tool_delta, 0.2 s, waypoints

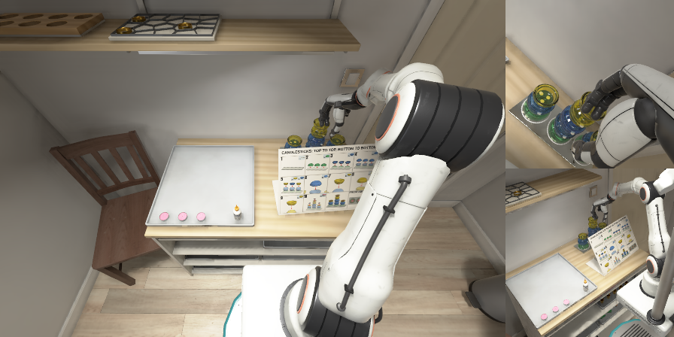R 327 563 692, -1 100 1, -21 -1 98, 50, tips 22 31 177, 34 102 178, 9 102 178, -14 57 93, -31 55 84. Base. Head 0 50. Camera 828, 0 77 64, 100 0 0

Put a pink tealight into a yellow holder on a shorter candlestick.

R535499502500498530501t500499500i500500500m500501500r500500500l500500501 B500500500 E499500
